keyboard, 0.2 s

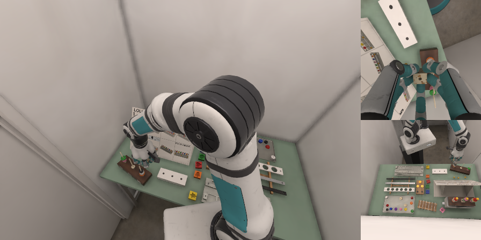R -167 672 370, 1 100 1, -100 1 10, 22, tips 0 -18 146, 18 -6 147, 10 15 146, -13 17 148, -20 -6 147. Base. Camera 877, 0 72 70, 100 0 0

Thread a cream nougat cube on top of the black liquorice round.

> a27 s1 q2 x15 middle -1 0 -1
